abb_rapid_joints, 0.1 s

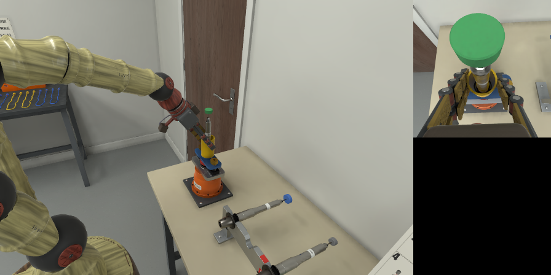R joints -21 -21 26 109 -26 37 44, 540 114 1051, 57 -7 -82, -12 -99 0, 47. Torso joints 55. Camera 130 -501 1506, 47 72 -51, 84 -54 2
MoveAbsJ [-20.6,-21.2,26.5,109.1,-26.0,36.8,44.5], vmax, fine, tool0;
g_MoveTo 47.4;
Set_torso [54.9];

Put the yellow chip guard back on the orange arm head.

MoveAbsJ [-20.5,-21.2,27.1,109.6,-26.5,35.8,45.1], vmax, fine, tool0;
g_MoveTo 36.0;
